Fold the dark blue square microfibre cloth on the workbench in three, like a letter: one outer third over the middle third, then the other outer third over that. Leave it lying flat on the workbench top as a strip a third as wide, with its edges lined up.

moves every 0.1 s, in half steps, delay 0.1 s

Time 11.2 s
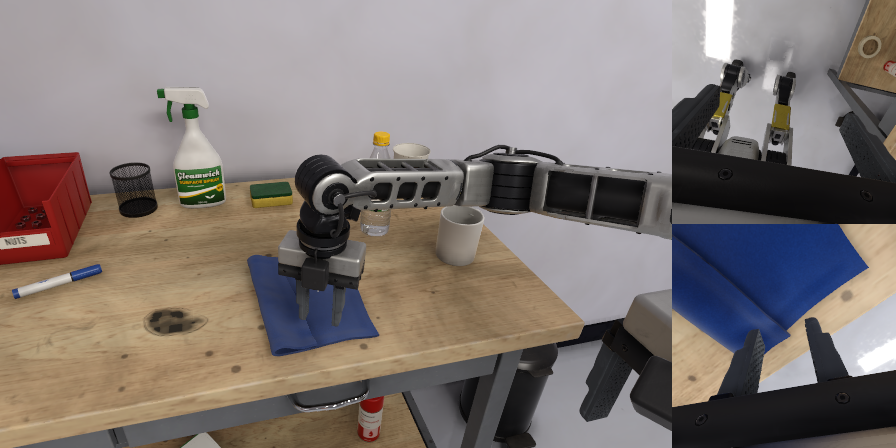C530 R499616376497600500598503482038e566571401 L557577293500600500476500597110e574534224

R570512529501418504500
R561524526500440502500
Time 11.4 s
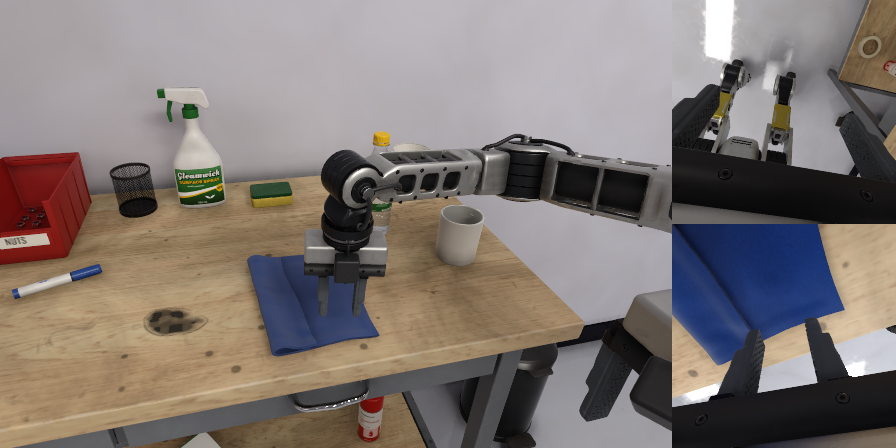C530 R507616380495600500599505513038e573569407 L557577293500600500476500597110e574534224

R548534519498472500503
R528530512
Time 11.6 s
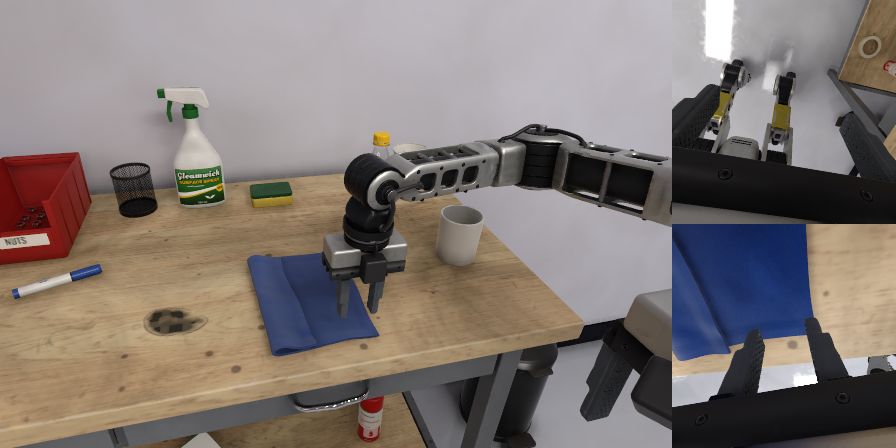C530 R513619382495600499595505531038e580566412 L557577293500600500476500597110e574534224

R513514506
hold
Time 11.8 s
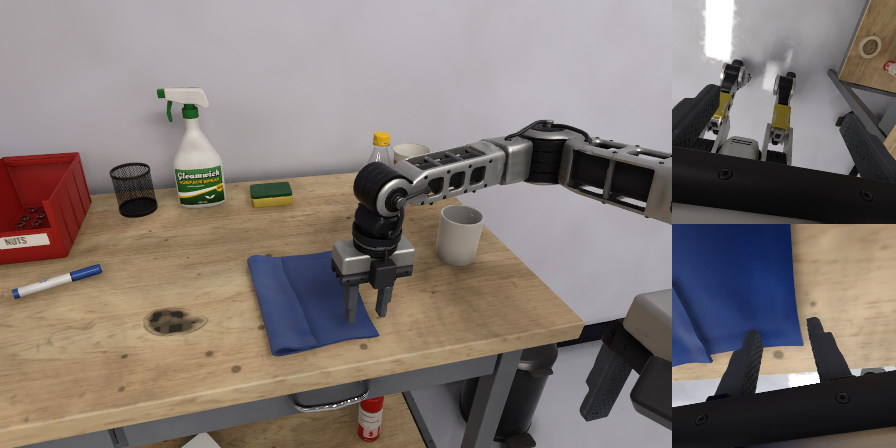C530 R515622384495600498594505532041e583565415 L557577293500600500476500597110e574534224

hold
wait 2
R500504500
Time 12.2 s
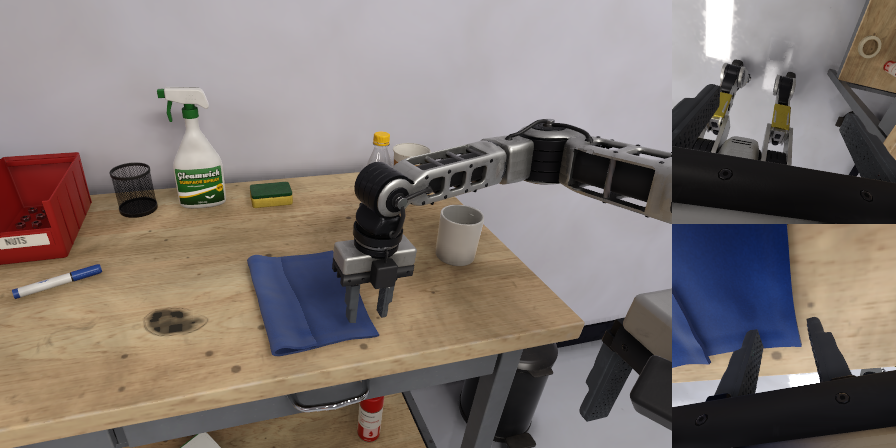C530 R516622384495600498595505532041e584565415 L557577293500600500476500597110e574534224

R501516496
R503528494502502500500
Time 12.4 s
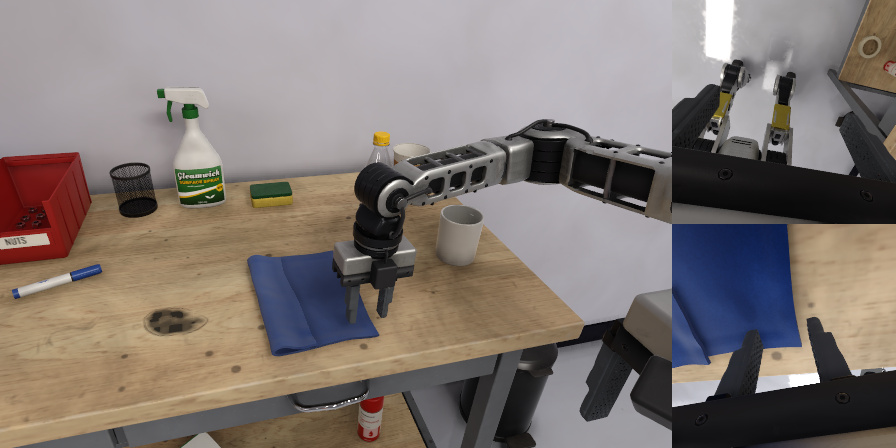C530 R516622384495600498595505532041e584565415 L557577293500600500476500597110e574534224

R503526496
R500512500
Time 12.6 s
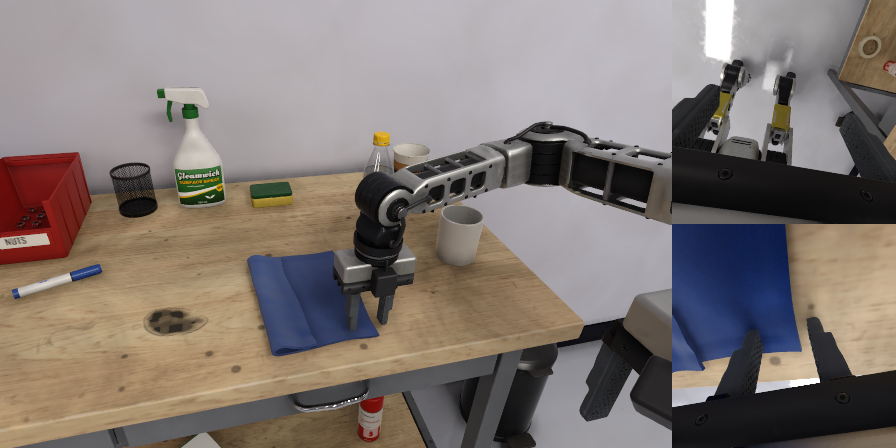C530 R516626383495600499595505531041e584565415 L557577293500600500476500597110e574534224

R496502499
R492500497500500500489
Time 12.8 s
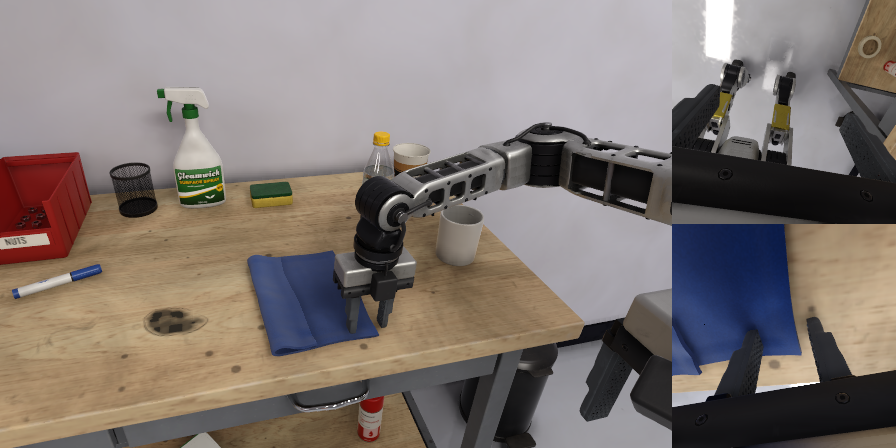C530 R516626383495600499595505531041e584566414 L557577293500600500476500597110e574534224

R490500496
R488502496500500500490
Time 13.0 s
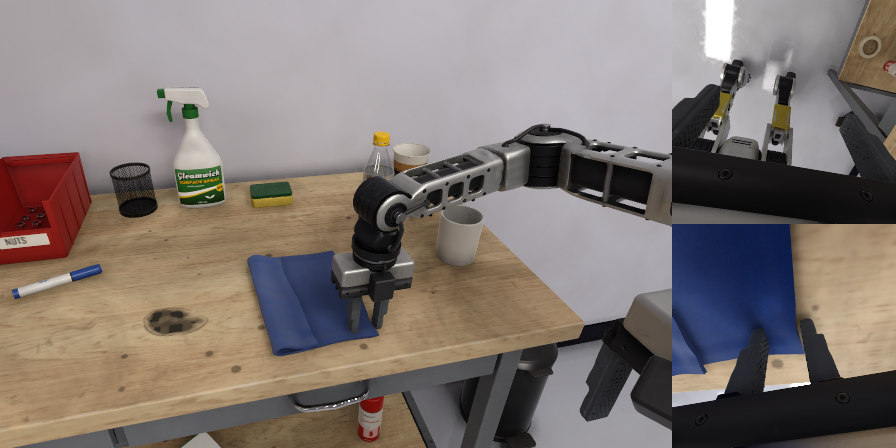C530 R515626382495600499595505531030e583566414 L557577293500600500476500597110e574534224

R486502496
R486504496500500500490
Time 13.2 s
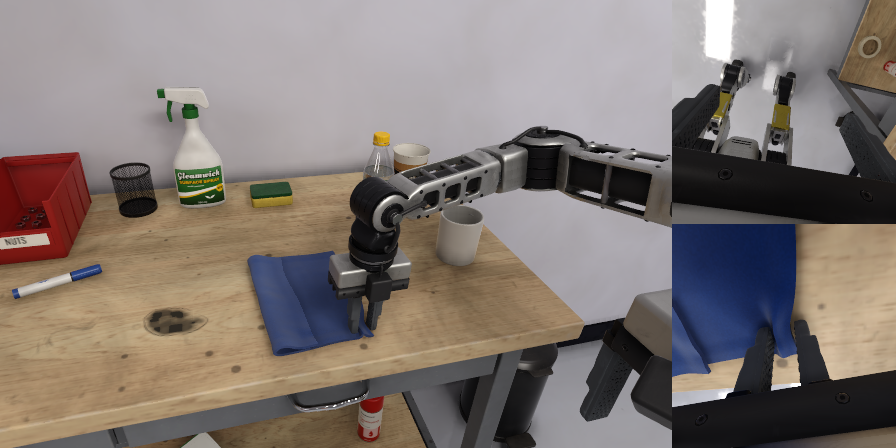C530 R514626382495600499595505531020e582567413 L557577293500600500476500597110e574534224

R488506496
R490506496500500500495
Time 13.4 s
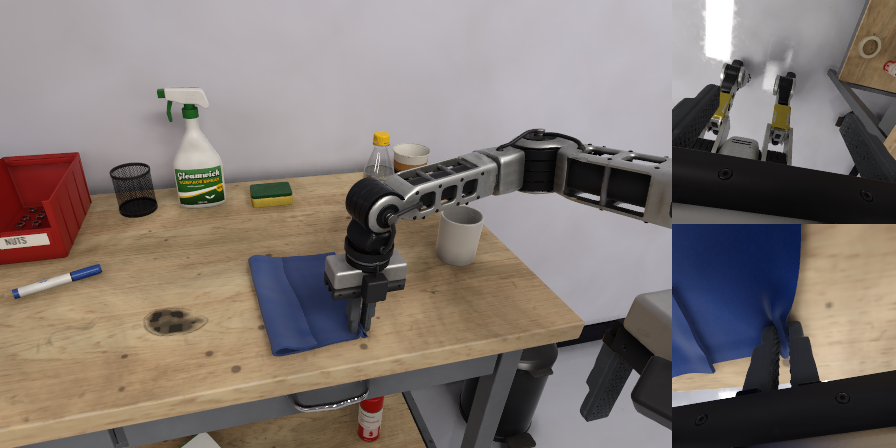C530 R512626382495600499595505531010e581568413 L557577293500600500476500597110e574534224

R494506499500500500495
hold
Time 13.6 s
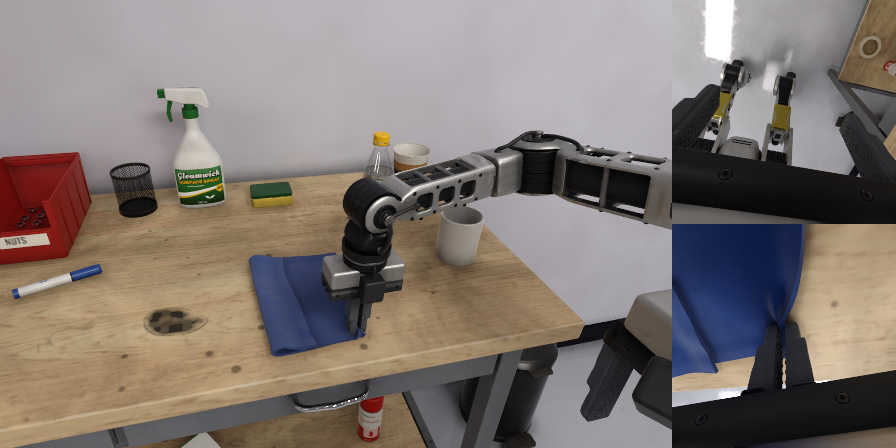C530 R511626381495600499595505531005e580568412 L557577293500600500476500597110e574534224

hold
hold
R500506500500500500490
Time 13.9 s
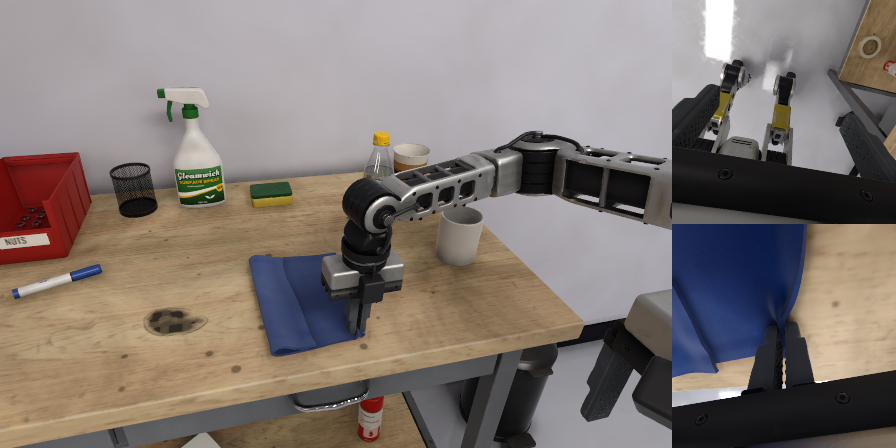C530 R511626381495600499595505531005e580568412 L557577293500600500476500597110e574534224

hold
hold
hold
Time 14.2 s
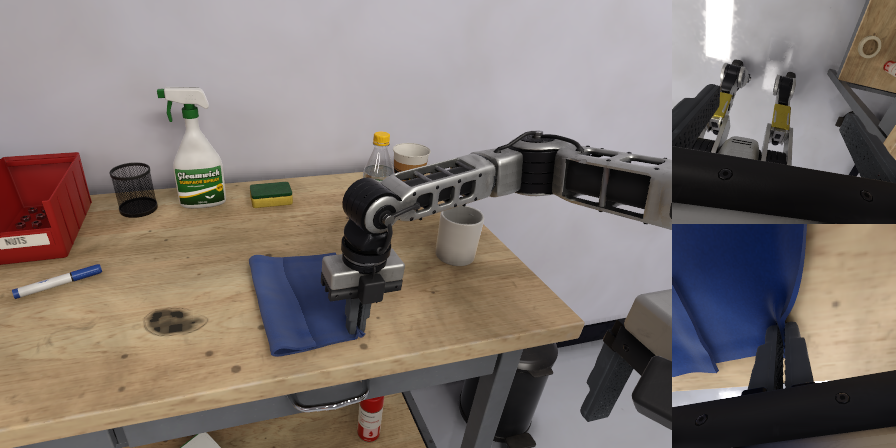C530 R511626381495600499595506531004e580568412 L557577293500600500476500597110e574534224

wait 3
R492488499501500496500
R482472497501500494500
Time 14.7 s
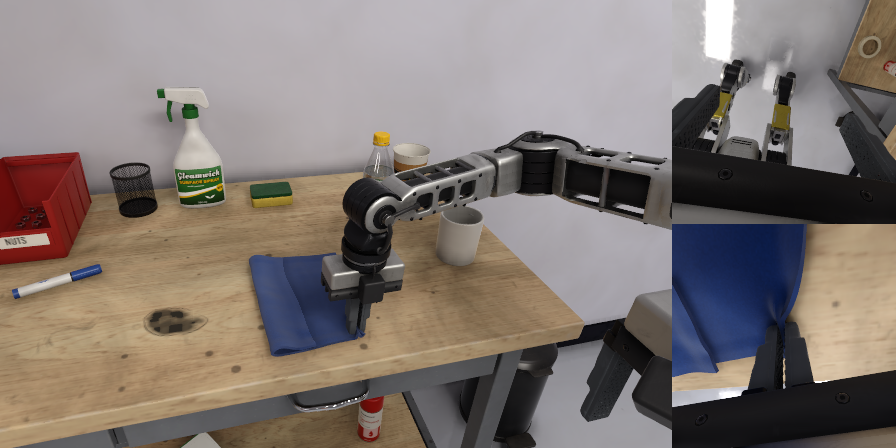C530 R511626381495600499595505531004e580568412 L557577293500600500476500597110e574534224

R473460494501500492500
R467454491503500492500
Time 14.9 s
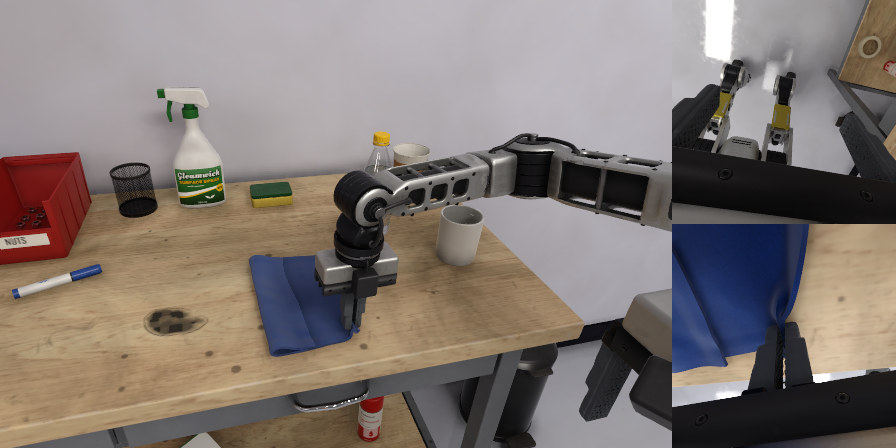C530 R509623381498600499595503531004e577569410 L557577293500600500476500597110e574534224

R455458487
R448468484
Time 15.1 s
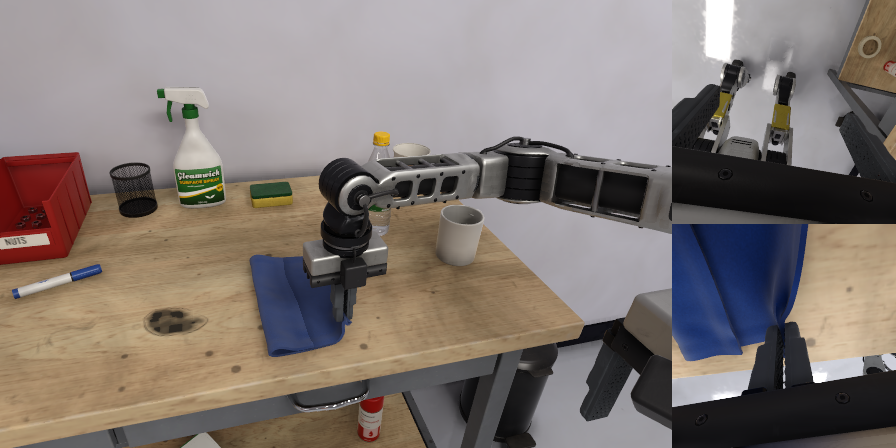C530 R505618380500600500595500532004e573570407 L557577293500600500476500597110e574534224

R444484481
R444496481
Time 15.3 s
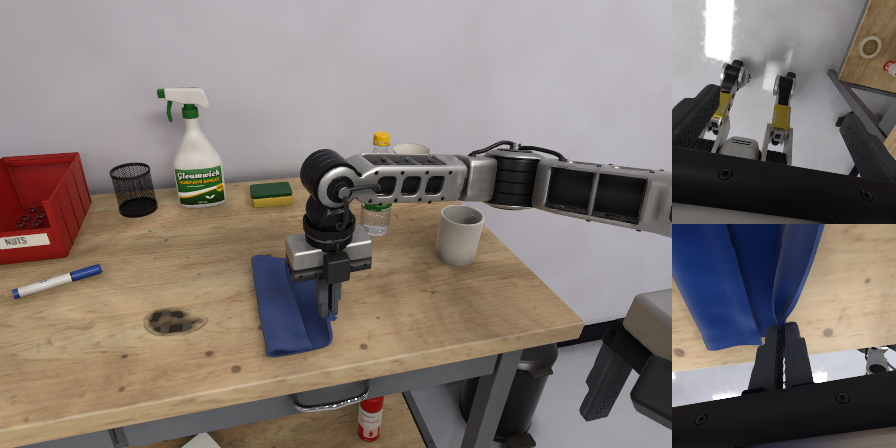C530 R499615378500600500595500532004e568570403 L557577293500600500476500597110e574534224

R450506484
R461510490
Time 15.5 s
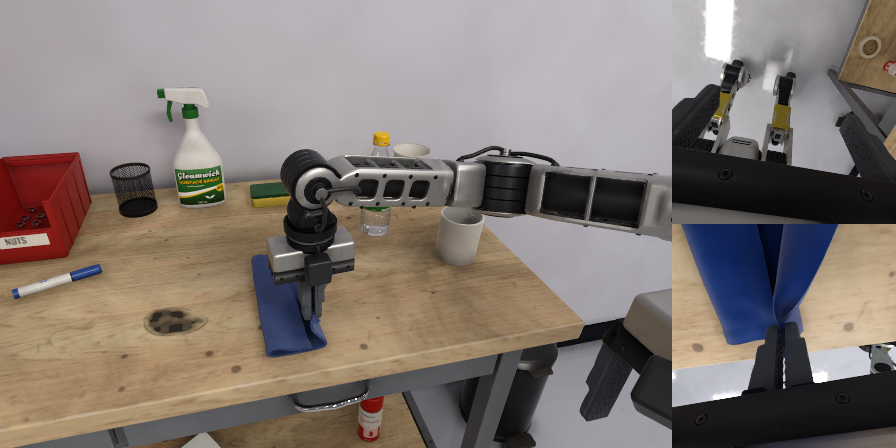C530 R493615376501600500595499532004e562570397 L557577293500600500476500597110e574534224

R481506495
hold
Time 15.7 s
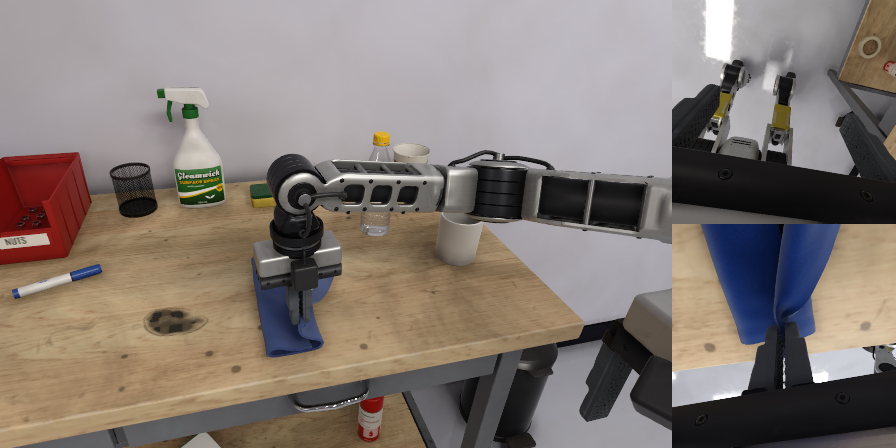C530 R490616375500600500595500532004e559571393 L557577293500600500476500597110e574534224

R500500500
hold
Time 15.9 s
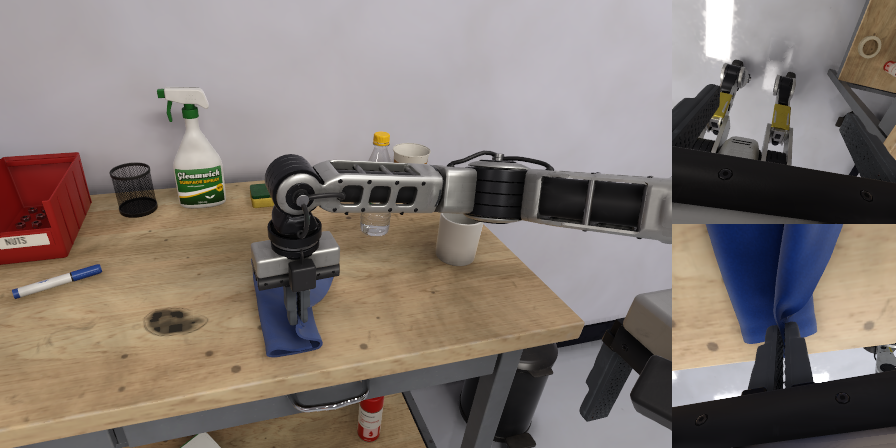C530 R489616375500600500595500532004e558570393 L557577293500600500476500597110e574534224

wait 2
R498502500
R488510496500504498500
